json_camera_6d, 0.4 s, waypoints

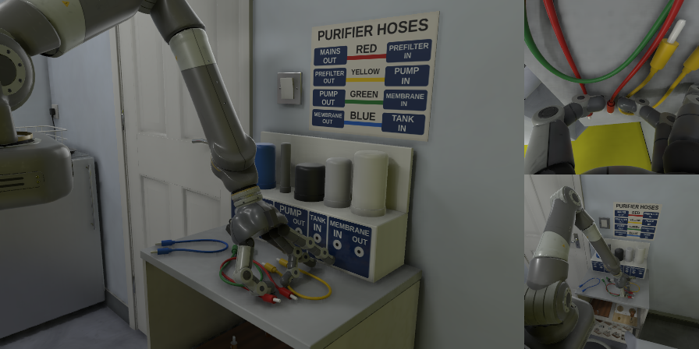R 32 224 803, 33 94 -8, 77 -22 60, 18, tips 0 -21 157, 30 124 157, 0 20 160, -30 125 157. Camera 394, 0 -98 -21
{"arm": {"position": [0.032, 0.224, 0.803], "rotation": [-0.542, 0.261, 0.799, 0.773, -0.217, 0.596], "gripper": 0.018, "thumb": [0.000, -0.021, 0.157], "index": [0.030, 0.124, 0.157], "middle": [0.000, 0.020, 0.160], "ring": [-0.030, 0.125, 0.157]}}

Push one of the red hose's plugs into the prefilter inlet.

{"arm": {"position": [0.033, 0.225, 0.803], "rotation": [-0.542, 0.260, 0.799, 0.773, -0.219, 0.595], "gripper": 0.010, "thumb": [0.000, -0.017, 0.158], "index": [0.030, 0.124, 0.157], "middle": [0.000, 0.015, 0.160], "ring": [-0.030, 0.125, 0.156]}}
